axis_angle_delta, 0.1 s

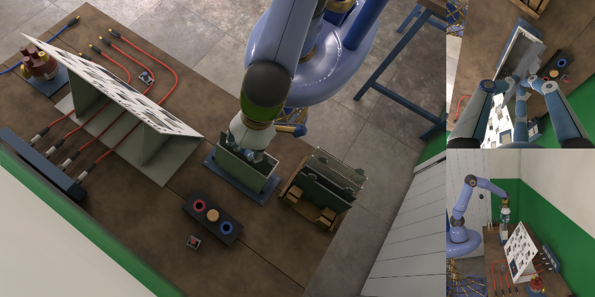R 468 104 995, -2 0 -100, 100 0 -2, 0, tips 0 -10 146, 6 4 145, -5 4 146. Base. Camera 758 193 1629, -37 -19 -91, -58 81 7

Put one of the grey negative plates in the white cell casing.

position: 0.0 0.0 -0.4; gripper: 1.9; thumb: 0.0 2.0 -1.2; index: -2.4 -1.5 -1.9; middle: 2.3 -1.5 -2.0
base: 0.0 0.0 0.0
